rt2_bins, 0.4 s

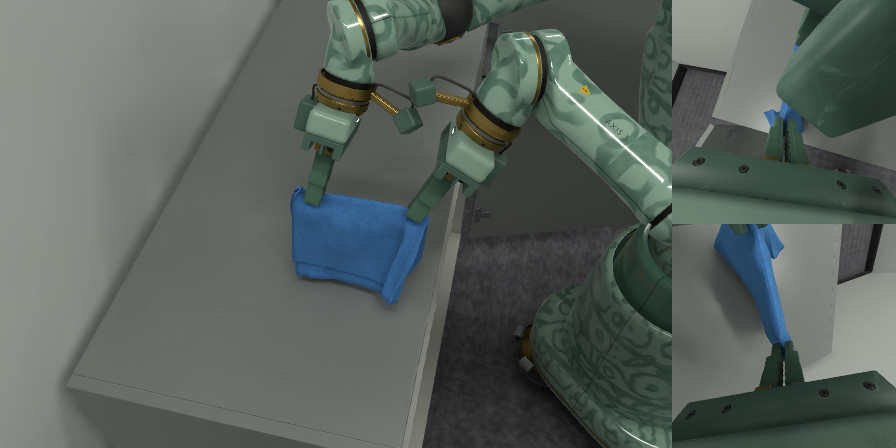R 677 -188 1003, 44 13 -89, 62 67 40, 5. L 584 -96 1002, 54 -13 -83, -63 -72 -30, 5. Camera 914 337 1613, -29 -58 -76, -86 50 -6

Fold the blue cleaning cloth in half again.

0 97 96 109 154 112 131 245 98 98 110 134 123 132 245
